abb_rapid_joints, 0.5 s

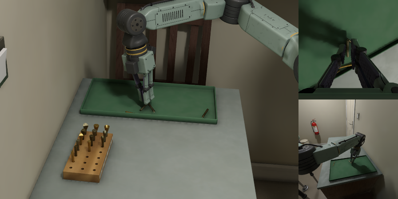R joints 57 102 -92 93 108 -97 -25, 712 -94 43, -20 0 -98, -86 48 17, 12. Torso joints 601. Base. Camera 635 1270 790, 4 -87 -49, -100 -7 4
MoveAbsJ [56.8,101.9,-91.9,92.9,108.5,-96.9,-25.3], vmax, fine, tool0;
g_MoveTo 12.1;
Set_torso [601.0];
Set_base [0.0,0.0,0.0];

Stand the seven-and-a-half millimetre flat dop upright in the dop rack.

MoveAbsJ [56.9,100.9,-92.6,93.3,107.5,-96.2,-25.2], vmax, fine, tool0;
g_MoveTo 15.2;
Set_base [0.1,0.0,0.0];
